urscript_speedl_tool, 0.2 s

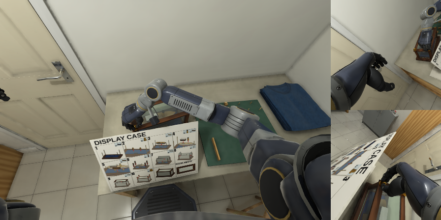R -138 595 303, 0 100 0, -97 0 -22, 7, tips 16 36 123, 23 55 124, 6 62 125, -10 40 64, -21 39 58. L -457 317 209, 8 98 19, -36 21 -91, 66, tips 15 -6 125, 21 -87 125, 4 -87 125, -12 -88 122, -27 -89 109. Base. Head -9 56. Camera 1577, 0 83 55, 100 0 0

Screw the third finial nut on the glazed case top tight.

speedl(in_tool([0.000, -0.001, 0.032, 0.00, 0.00, 0.02]), a=5) # right
rq_move(255) # right
set_thumb([0.007, 0.037, -0.016]) # right
set_index([-0.007, -0.017, -0.006]) # right
set_middle([0.001, -0.020, -0.011]) # right
set_ring([0.000, 0.000, -0.010]) # right
set_little([0.002, 0.005, -0.009]) # right
speedl(in_tool([0.000, 0.000, 0.000, 0.00, 0.00, 0.00]), a=5) # left
rq_move(80) # left
set_thumb([0.000, 0.000, 0.000]) # left
set_index([0.000, 0.000, 0.000]) # left
set_middle([0.000, 0.000, 0.000]) # left
set_ring([0.000, 0.000, 0.000]) # left
set_little([0.000, 0.000, 0.000]) # left
set_base([0.000, 0.000, 0.00])
set_head([0.00, 0.00])
